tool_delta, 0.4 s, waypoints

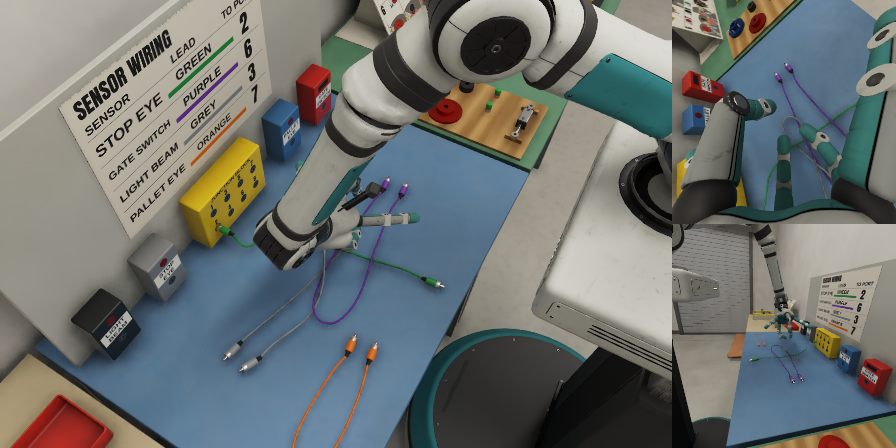R 21 816 607, 38 63 67, -33 77 -54, 42, tips 0 -29 146, 113 -37 129, 17 24 146, -17 23 147, -112 -37 129. Base. Camera 958, -1 82 58, 100 1 0

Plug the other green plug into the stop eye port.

R565493513499542533501t500500500i499500500m500500500r500501499l499500500 B500500500
